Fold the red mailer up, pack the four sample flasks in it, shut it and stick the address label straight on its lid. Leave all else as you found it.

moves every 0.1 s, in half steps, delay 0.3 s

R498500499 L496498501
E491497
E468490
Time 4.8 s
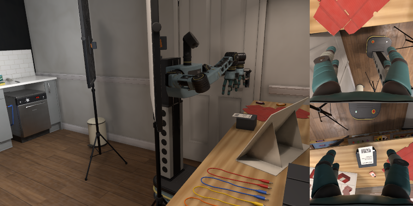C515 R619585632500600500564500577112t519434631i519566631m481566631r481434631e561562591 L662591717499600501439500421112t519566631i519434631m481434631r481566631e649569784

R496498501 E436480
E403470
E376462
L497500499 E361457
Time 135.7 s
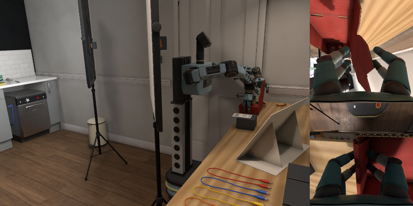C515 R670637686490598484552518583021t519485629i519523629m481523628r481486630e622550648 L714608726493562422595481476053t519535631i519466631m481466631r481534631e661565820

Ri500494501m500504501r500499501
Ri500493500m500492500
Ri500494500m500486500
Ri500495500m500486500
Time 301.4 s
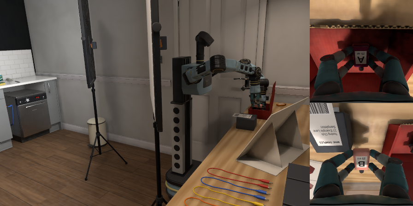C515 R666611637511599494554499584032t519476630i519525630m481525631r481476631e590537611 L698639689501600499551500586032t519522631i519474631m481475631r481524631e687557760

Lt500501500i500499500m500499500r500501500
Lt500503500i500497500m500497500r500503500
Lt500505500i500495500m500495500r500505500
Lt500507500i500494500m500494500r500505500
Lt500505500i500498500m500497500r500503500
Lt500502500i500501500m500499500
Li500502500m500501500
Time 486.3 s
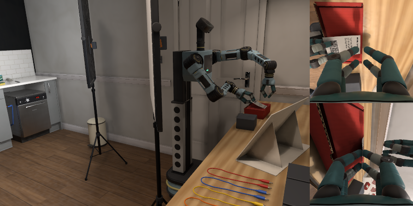C515 R680617687571545446535411471000t519496630i519508630m481507630r481495630e598593653 L700604672500600499582500442009t519513631i519487631m481487631r481513631e682531745

R497504499505500509500
hold
hold
hold
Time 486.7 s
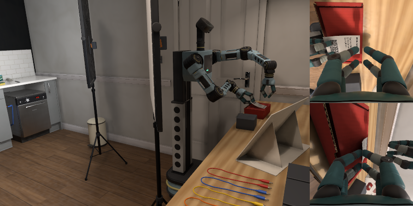C515 R679618687568552448540415467000t519496630i519508630m481507630r481495630e598594654 L700604672500600499582500442009t519513631i519487631m481487631r481513631e682531745

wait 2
L495512503t500497499i500503499m500503499r500496499
L491526505t500493497i500509496m500509496r500490496
L488540507t500497499i500503499m500504499r500496499
L484548509t500495498i500508497m500509497r500491496
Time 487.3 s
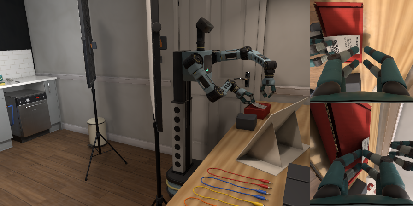C515 R679619687567554449542416466000t519496630i519508630m481507630r481495630e598594654 L700604672500600499582500442009t519513631i519487631m481487631r481512631e682531745

L484554509t500501501i500499501m500499501r500500501
L484558509501500502500t500497499i500505499m500505498r500494498
L486552508t500502501i500497502m500497501r500503501
L486544508t500502501m500498501r500503501
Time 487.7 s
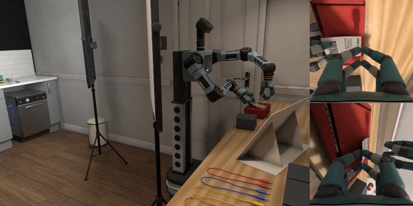C515 R679619687567554449542416466000t519496630i519508630m481507630r481495630e598594654 L698611673500600499582500442000t519507629i519493629m481493629r481506629e683534745

L490528506
Lr500502501
hold
hold
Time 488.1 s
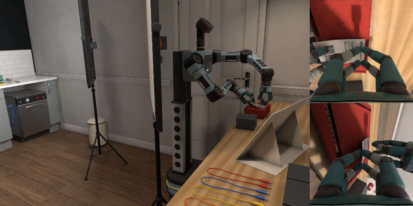C515 R679619687567554449542416466000t519496630i519508630m481507630r481495630e598594654 L696619674499600499581501442001t519509630i519492630m481491630r481508630e683537745

hold
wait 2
L497498499
L496498498
hold
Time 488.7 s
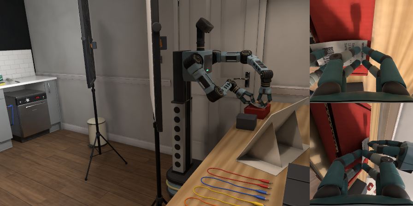C515 R679619687567554449542416466000t519496630i519508630m481507630r481495630e598594654 L696621674499600499581501442003t519510631i519491631m481491631r481509631e683538745

L497498499
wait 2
L498500501
L498504501
L498508501
L498510501
L497510499
